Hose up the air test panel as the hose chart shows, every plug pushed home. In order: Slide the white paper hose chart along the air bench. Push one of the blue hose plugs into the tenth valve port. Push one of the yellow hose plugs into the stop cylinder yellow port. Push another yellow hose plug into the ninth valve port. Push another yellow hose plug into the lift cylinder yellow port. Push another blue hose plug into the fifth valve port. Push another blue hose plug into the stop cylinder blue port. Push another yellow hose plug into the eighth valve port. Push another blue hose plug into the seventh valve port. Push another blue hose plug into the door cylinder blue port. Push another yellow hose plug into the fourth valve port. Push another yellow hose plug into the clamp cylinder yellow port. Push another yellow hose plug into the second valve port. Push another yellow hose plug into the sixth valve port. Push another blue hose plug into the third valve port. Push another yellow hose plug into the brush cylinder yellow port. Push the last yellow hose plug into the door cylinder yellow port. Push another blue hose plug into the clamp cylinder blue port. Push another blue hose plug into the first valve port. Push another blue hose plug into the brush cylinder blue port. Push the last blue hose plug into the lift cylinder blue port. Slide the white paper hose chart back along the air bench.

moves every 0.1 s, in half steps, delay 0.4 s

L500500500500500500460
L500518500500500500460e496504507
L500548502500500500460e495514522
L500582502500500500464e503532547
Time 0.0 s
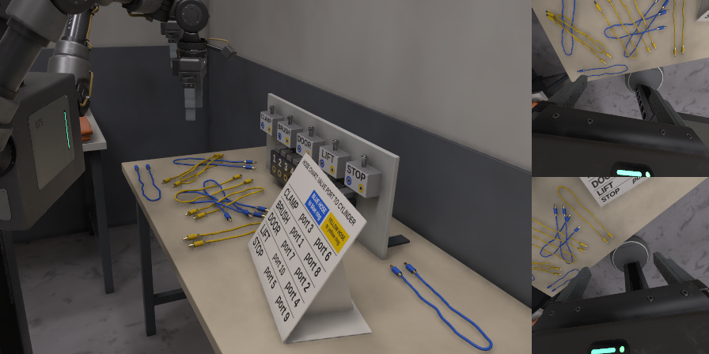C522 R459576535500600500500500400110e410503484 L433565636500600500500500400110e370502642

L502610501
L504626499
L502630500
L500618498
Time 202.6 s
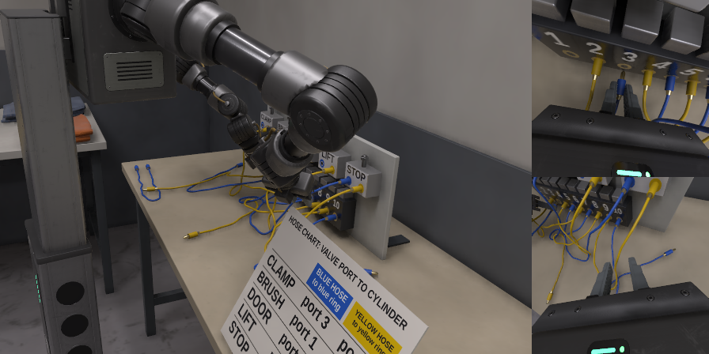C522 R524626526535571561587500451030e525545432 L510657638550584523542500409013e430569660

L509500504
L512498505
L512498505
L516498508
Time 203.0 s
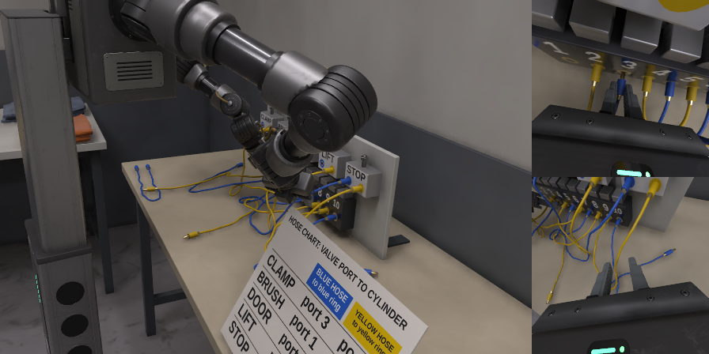C522 R524626526535571561587500451030e525545432 L513657639550584522542500409013e431568659

L516498508
L517498510
L519498512501498498500e515492494
L521498511e515492494
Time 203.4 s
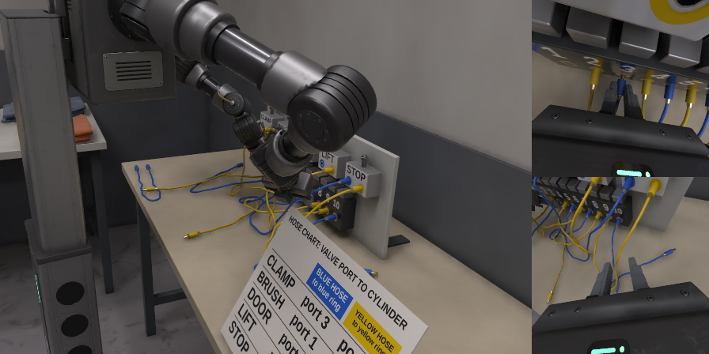C522 R524626526535571561587500451030e525545432 L514657640549584522541500409013e432568659

hold
hold
hold
hold
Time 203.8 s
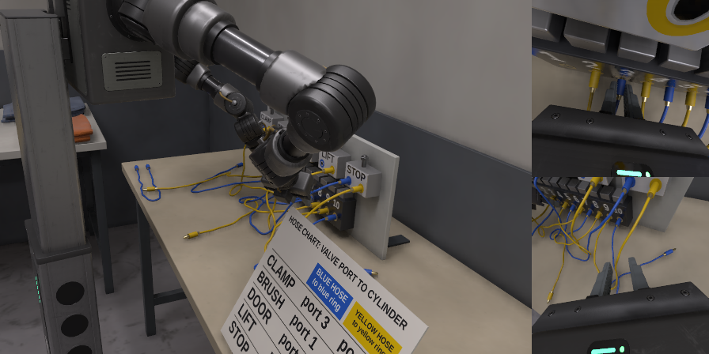C522 R523626526535571562587500451030e525545432 L515657640549585522541500409013e434568658

L505496505
L500496502
L498494500
hold
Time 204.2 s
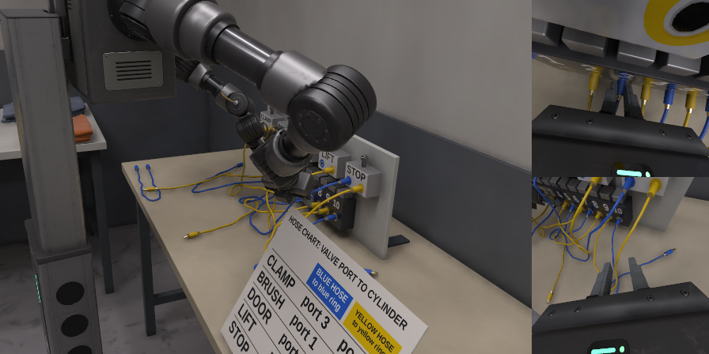C522 R524626526535571561587500451030e525545432 L516657641548585522542500409013e434567658

hold
L498498499500500500500
hold
hold
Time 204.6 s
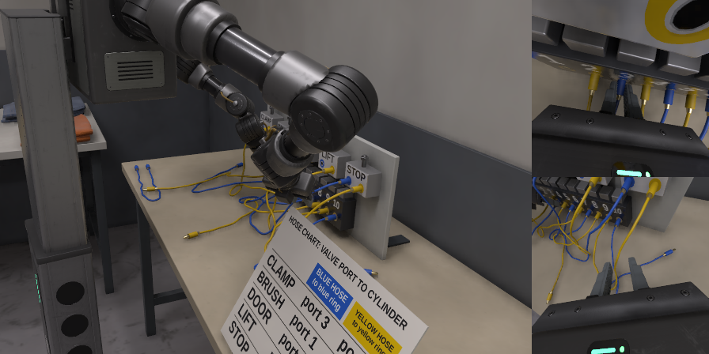C522 R524626527535571561587500451030e525545432 L516657641549584522542500409013e434568658

hold
L498498500
hold
hold
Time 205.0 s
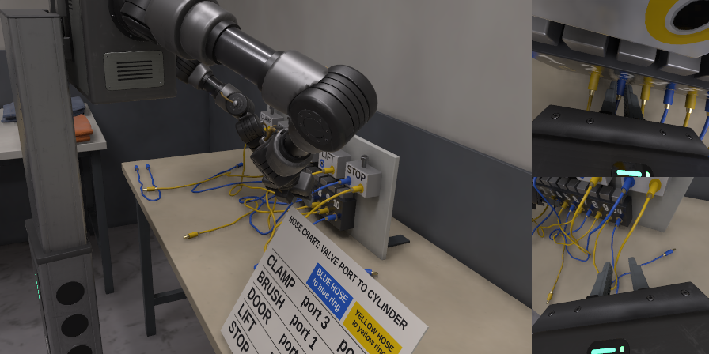C522 R524626526535571561587500451030e525545432 L516657641549584522542500409013e434568658

hold
L498498500500500500517
hold
hold
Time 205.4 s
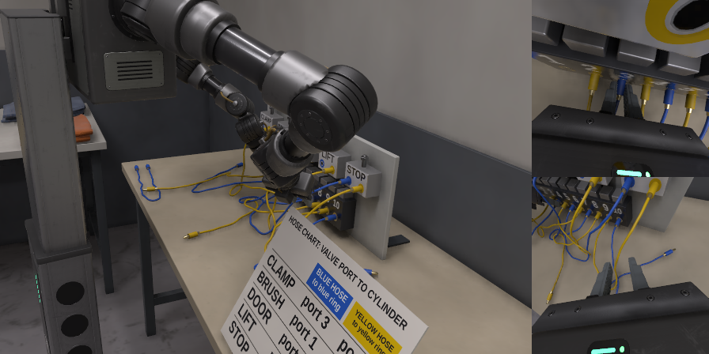C522 R524626526535571561587500451030e525545432 L516657641549584522542500409013e434568658

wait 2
L488490495500502500500
L470472487500508500500
L446456474500524500500
L423444455499546502500e449456562
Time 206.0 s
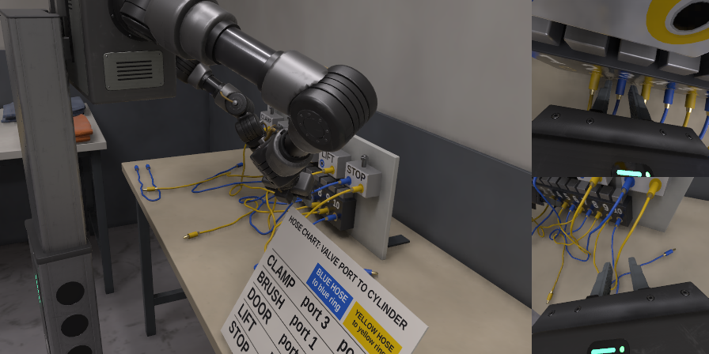C522 R524626526535571561587500451030e525545432 L516657641549584522542500409030e433567658

L418450444499560504500
L432468443499566506500
L446484441499570506500
L454490439499570506500e492472518
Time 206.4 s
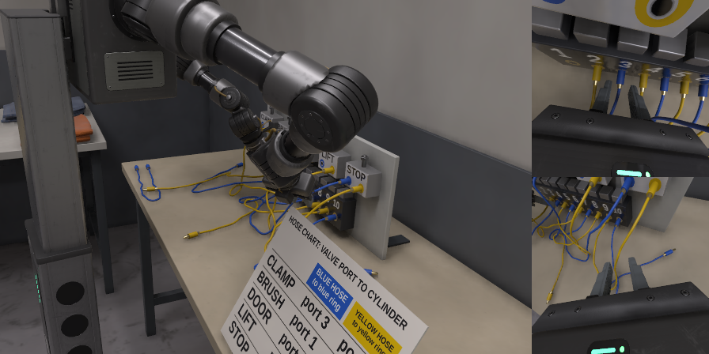C522 R524626526534571561587500451030e525545432 L509652638551584518534500406030e428565664

L456498439501570506500e507474511
L460502440501570506500
L464504439501570506500
L466506438501570506500
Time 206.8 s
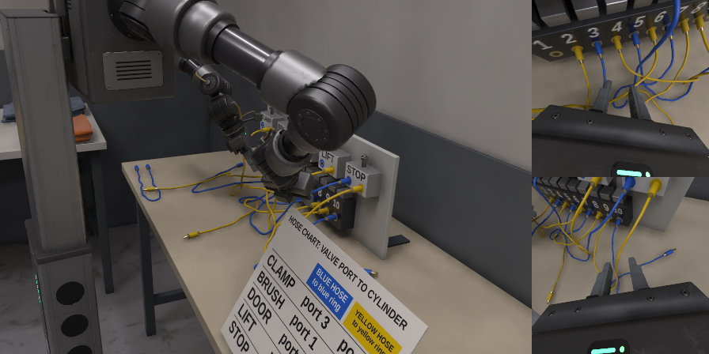C522 R524626526535571561587500451030e525545432 L494644625550586494486501401030e420556674

L466506438503570505500
L466508436505568503500e557486473
L465508434505568503500
L461508433505568503500
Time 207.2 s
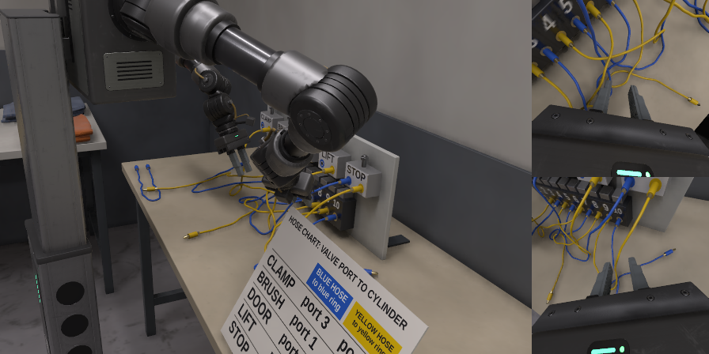C522 R524626526535571561587500451030e525545432 L485644612537588471438500421030e423552674

L458508432505568503500
L458510430504568501500
L458514430506568501500
L454518429506568501500e572502423
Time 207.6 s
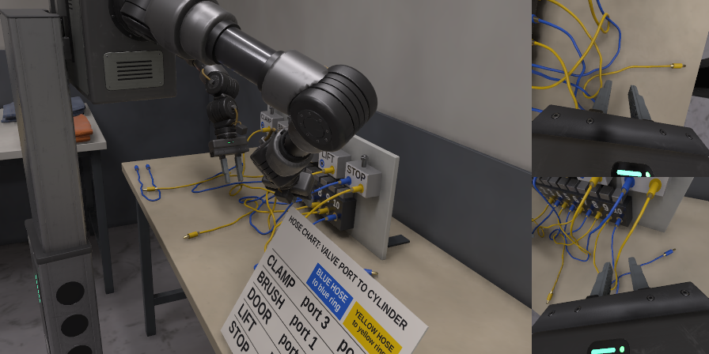C522 R524626526535571561587500451030e525545432 L478645598516590460407500463030e434550669

L451520428506568499500e568504415
L450520430505568497500e560510409
L453522435503560497500e550512411
L460522446504552499500e536518419
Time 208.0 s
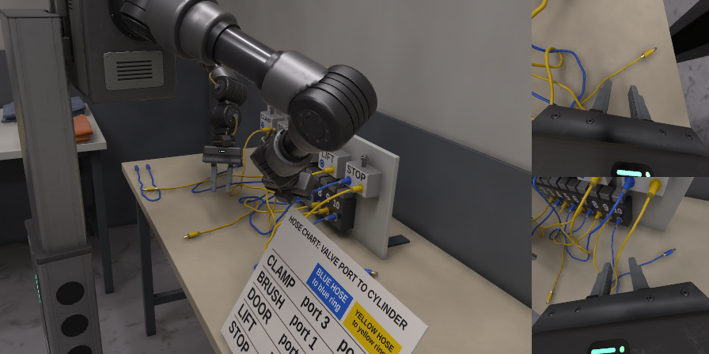C522 R524626527535571561587500451030e525545432 L468648583494592461401500515030e448550657

L470520460504540499500e514530441
L479516472501526498500e503528460
L486510485500516498500
L495504495
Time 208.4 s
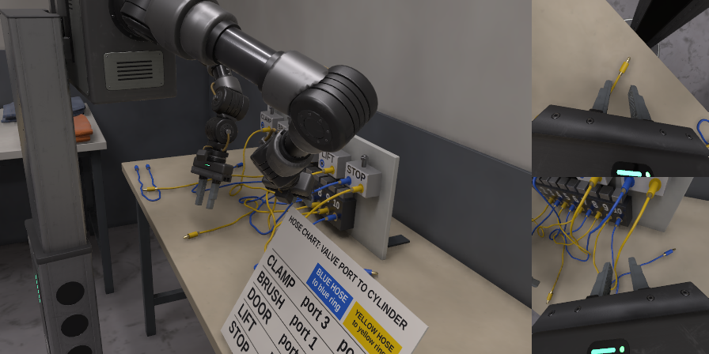C522 R524626526535571561587500451030e525545432 L458653568479593471420500560030e462552637

hold
hold
L501528504500502500500
L501554506e475548492
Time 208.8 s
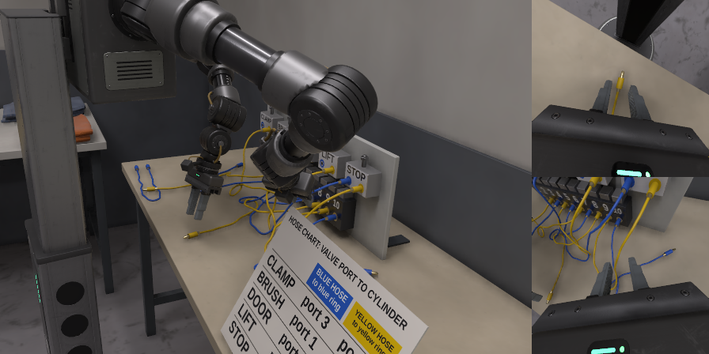C522 R524626526535571561587500451030e525545432 L453656561474594478436500577030e464557628

L499562504500502500500e471554491
L497554505e479540489
L498536500e485528489
L498518499e488520495
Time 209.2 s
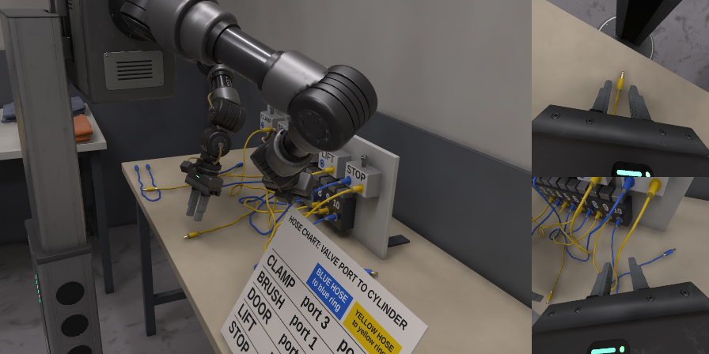C522 R524626526535571561587500451030e525545432 L453659562474594478437500578030e463558627

L500508500e494510499
hold
hold
L498498500500500500470
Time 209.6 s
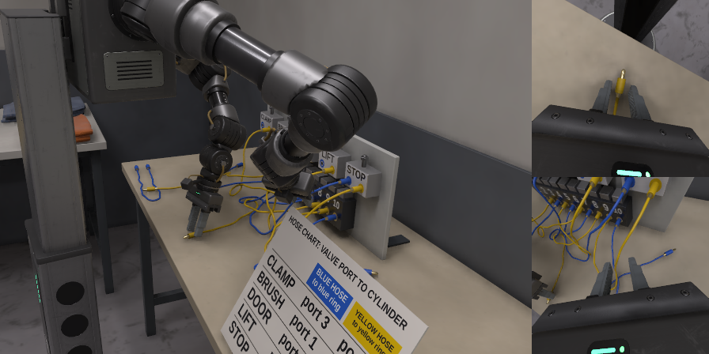C522 R524626527535571561587500451030e525545432 L453670562473594479438500578030e458568625

hold
L500500500
hold
hold
hold
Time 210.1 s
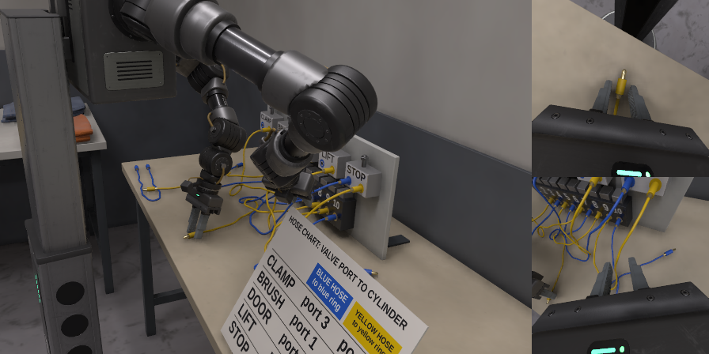C522 R524626526535571561587500451030e525545432 L452671562473594479438500578030e457569625

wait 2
L505472505500492500500
L514442515500480500500
L526426537500460500500
L534422553500442502500
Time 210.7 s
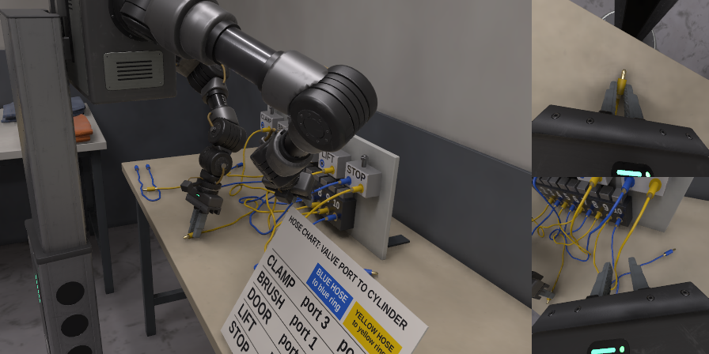C522 R524626526535571561587500451030e525545432 L453671562473594479438500578014e457569625

L539428567499434502500
L542436570498430500500
L543444568500430500500e451464584
L545448567500430500500e454464573
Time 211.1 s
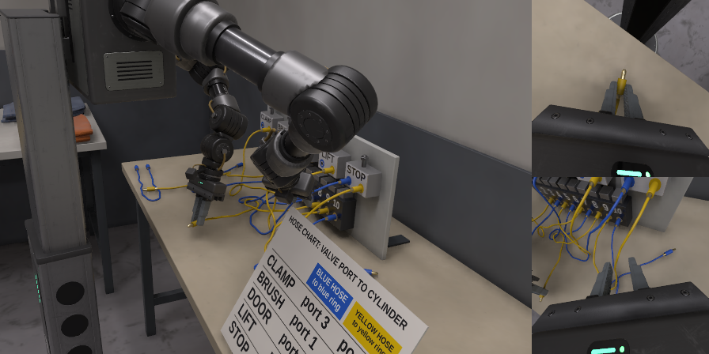C522 R524626526535571562587500451030e525545432 L456660566478594475426500567014e457564634

L543450566500430500500
L543448568500430500500
L543450568500432500500
L543450568500432500500
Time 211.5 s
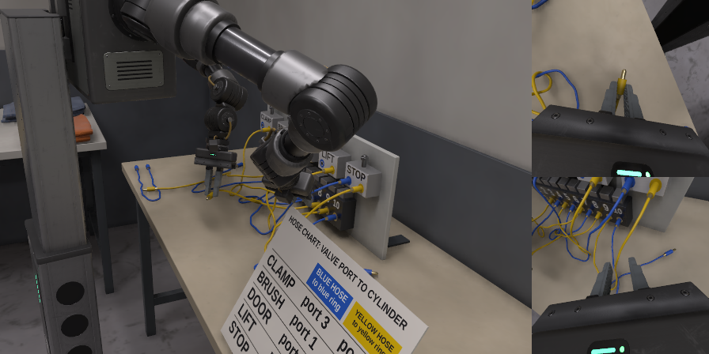C522 R524626527535571561587500451030e525545432 L465646581493594467402500522014e447556655

L541452564500432500500
L541454564500432500500e480466526
L541454564500430500500e487460522
L539456567500430500500e491466515
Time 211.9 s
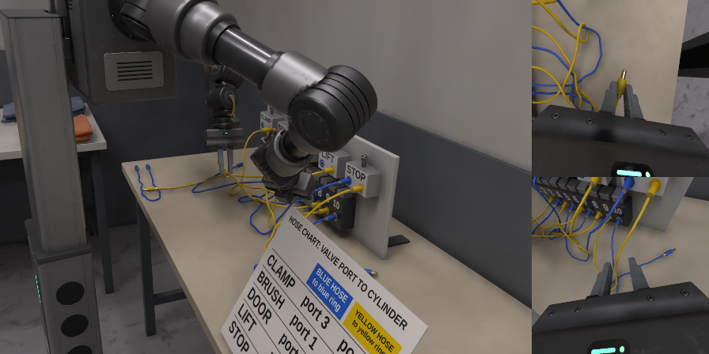C522 R524626526535571561587500451030e525545432 L474635595511594467405500469014e437549667

L539460565502432500500
L542462562502432500500
L544470559500432502500
L545480557500432502500
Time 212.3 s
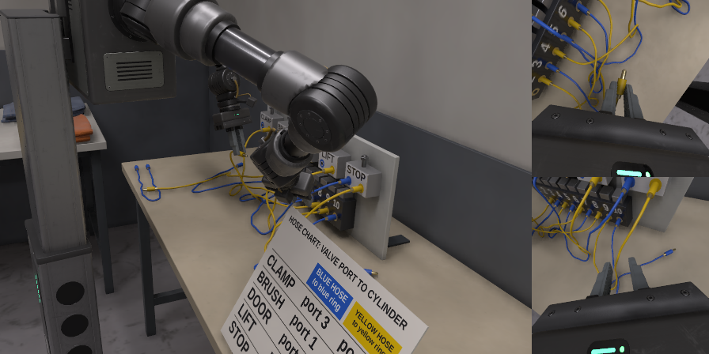C522 R524626526535571561587500451030e525545432 L483624609526594477433500425014e432541674

L548496552500430500500
L551512547502432500500
L549530539502442500500e543510467
L545542532502454500500
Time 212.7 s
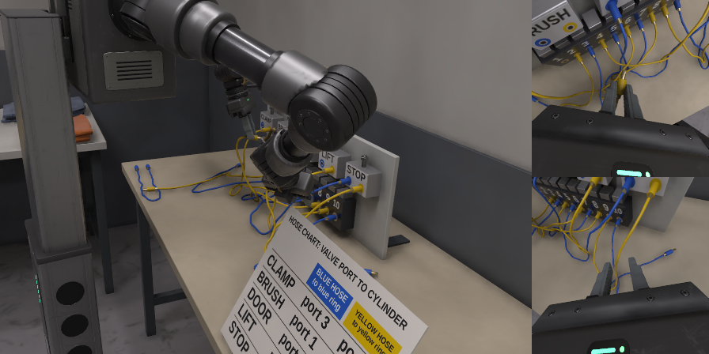C522 R524626527535571561587500451030e525545432 L493616623533594493479500402014e433536675

L534540522500472500500
L520532514500486500500
L510518508
hold
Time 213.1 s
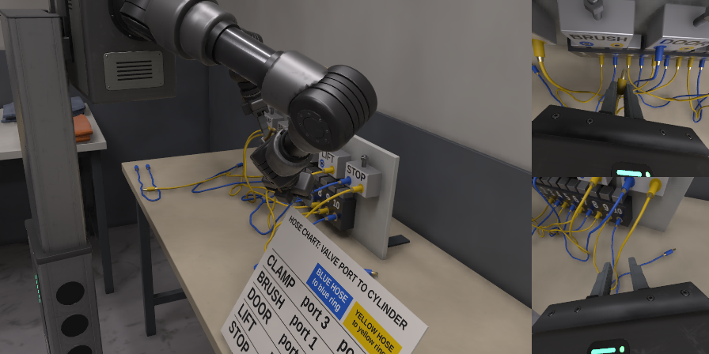C522 R524626526535571561587500451030e525545432 L503618634533594510528500404014e440536670

hold
hold
hold
hold
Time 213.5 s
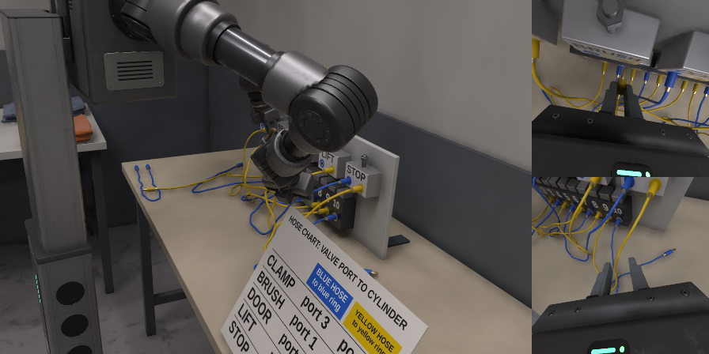C522 R524626526535571561587500451030e525545432 L509625637531594514542500409014e444540666

hold
L498500500
hold
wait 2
L502500501
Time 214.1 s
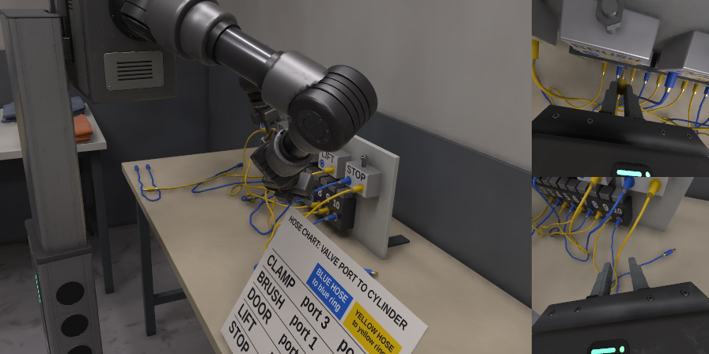C522 R524626526535571561587500451030e525545432 L509625637531594514542500409014e444540666

L507502504
L510500506
L511500503
L512500505
L510500506
L510500506
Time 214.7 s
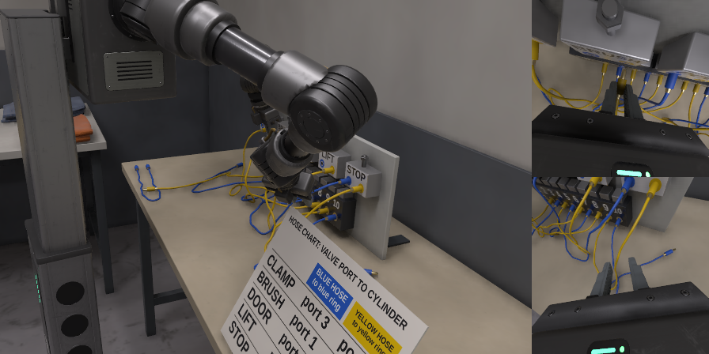C522 R524626526535571561587500451030e525545432 L510625638531594514542500409014e444541666

L510500506
L512498507
L516500508
L516502508
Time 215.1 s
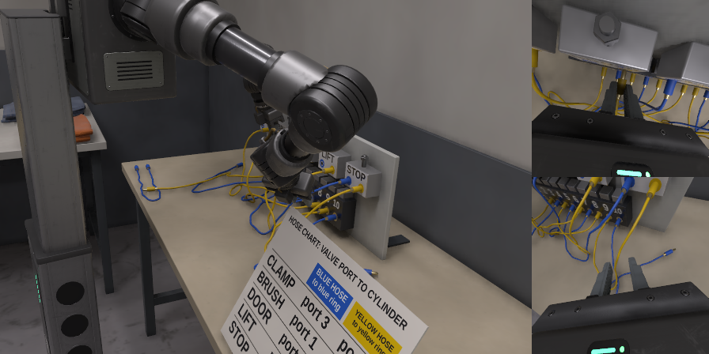C522 R524626526535571561587500451030e525545432 L512626639531594514542500409014e445540665

L514502507
L514502507
L518502508
L521502511
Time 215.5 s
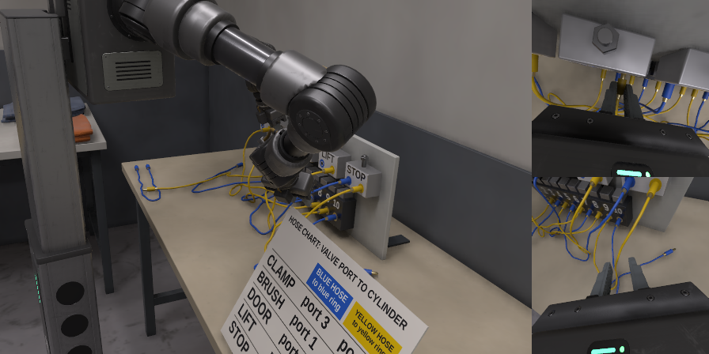C522 R524626526535571561587500451030e525545432 L514625640531594514542500409014e446540664

L519502510
hold
hold
hold
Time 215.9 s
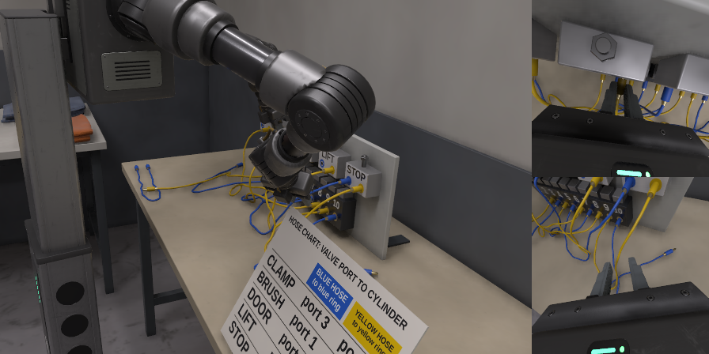C522 R523626526535571562587500451030e525545432 L515625640530594514542500409014e447540663

L507502504
L500502500
L498502500
hold
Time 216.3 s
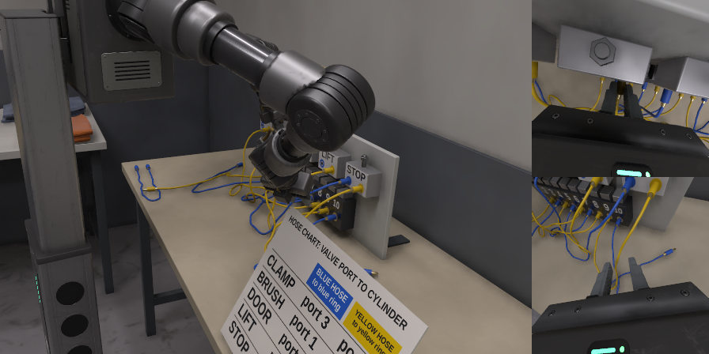C522 R523626526535571562587500451030e525545432 L515625640530595514542500409014e447540663

hold
L500502500500500500516
hold
hold
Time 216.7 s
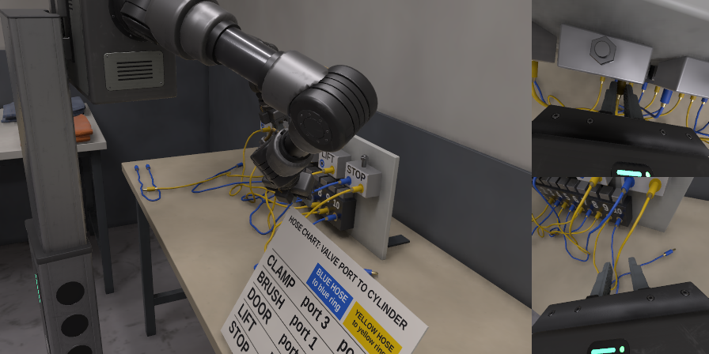C522 R524626526535571561587500451030e525545432 L515625640531594514542500409014e446540664

hold
L495496497
L477484491500508500500
L457474486500520500500e472480530
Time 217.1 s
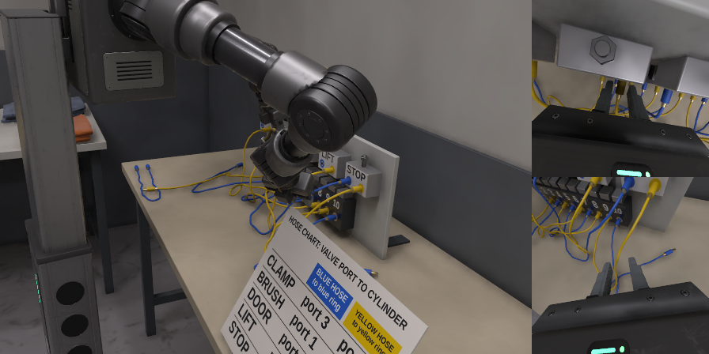C522 R524626526535571561587500451030e525545432 L515626640531594514542500409030e446541664

L436476481500538500500e451480545
L420484477500554500500e436486551
L421496480500560500500e430494548
L431504486498560500500e432498542
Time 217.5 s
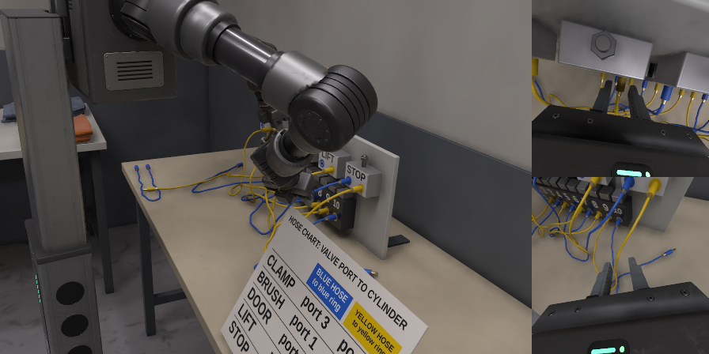C522 R524626526535571561587500451030e525545432 L513624639531594513540500408030e445540665

L440512492498558500500e436500534
L446516497500556500500
L449516500500554500500
L449518500498552500500
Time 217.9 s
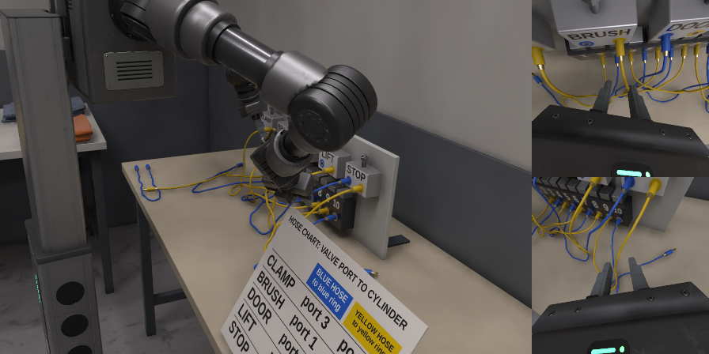C522 R524626526535571561587500451030e525545432 L496621635534594500499501400030e429537677

L447520503498554500500
L445522503500556500500
L446524505500556500500
L446524505500558500500
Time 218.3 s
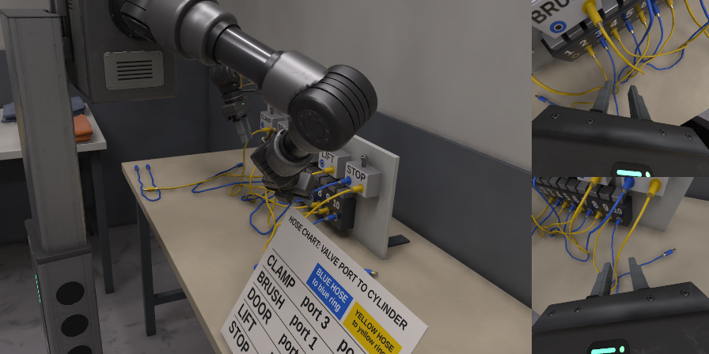C522 R524626526535571561587500451030e525545432 L486624634532594488463501407030e420537681

L444524506500558500500e483494506
L444524506500558500500
L442526506500560500500
L437528505500562500500
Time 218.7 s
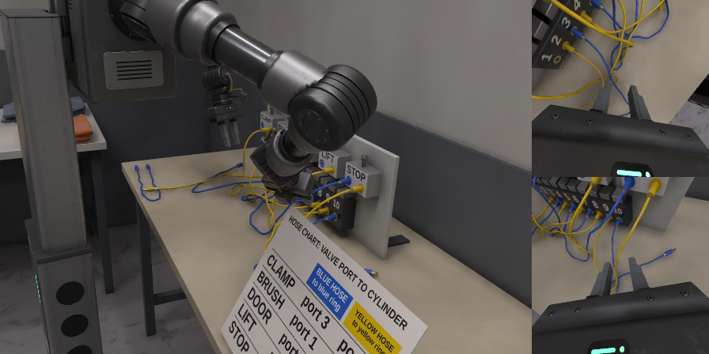C522 R524626526535571561587500451030e525545432 L474628635524594475428500430030e411538684

L434528506500562500500
L432528509500564500500
L430532507500566502500e510500498
L427534506500566502500e514500497
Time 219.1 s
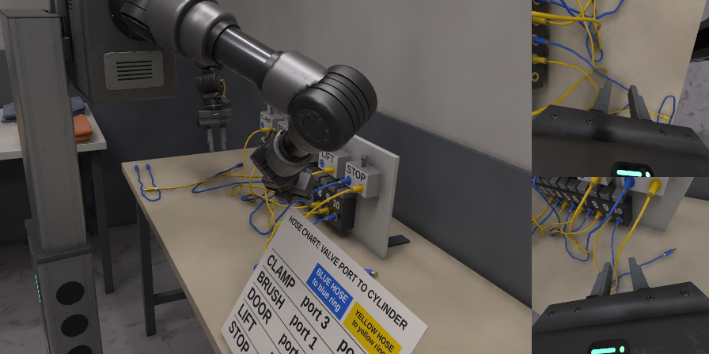C522 R524626526535571561587500451030e525545432 L461634636511594467405500469030e408537685

L427532506500564500500
L426532508500564500500
L421530507500564500500
L417528506502566500500
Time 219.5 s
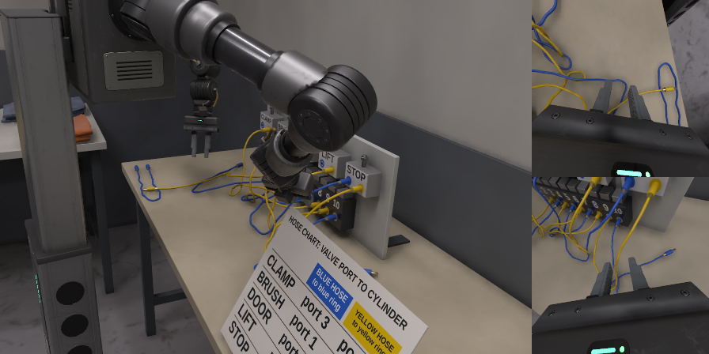C522 R524626526535571561587500451030e525545432 L446641638494594466401500517030e408538685

L417526504502566500500e486526495
L420526503500564500500e486528495
L430526501500554500500e490526494
L444524499500544500500e486530493
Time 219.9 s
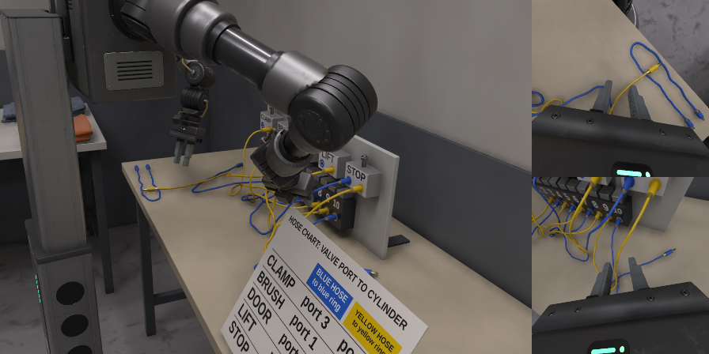C522 R524626526535571561587500451030e525545432 L430648639479594473421500562030e409540684

L461520499500534500500e486526493
L473514500500522500500
L488508501500512500500
hold
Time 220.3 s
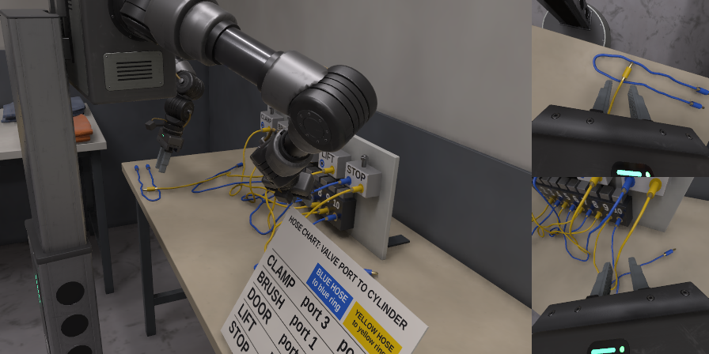C522 R524626526535571561587500451030e525545432 L412654640469594486458500591030e406545683

L500500500
hold
L500504500500500500497
L501526498500506500500
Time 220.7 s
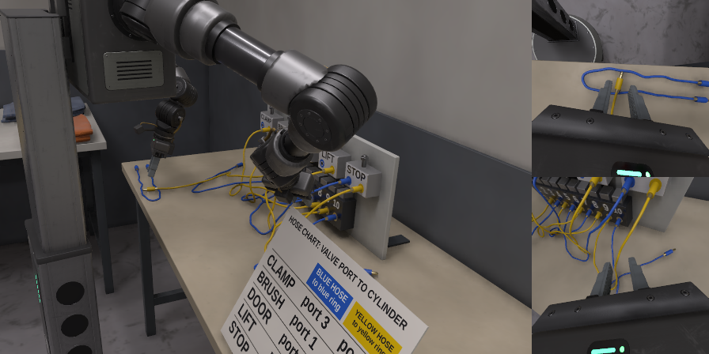C522 R524626526535571561587500451030e525545432 L406657640467594491476500597030e404549682

L503550495500510500507
L501560496
L501554498502502500500
L500536500
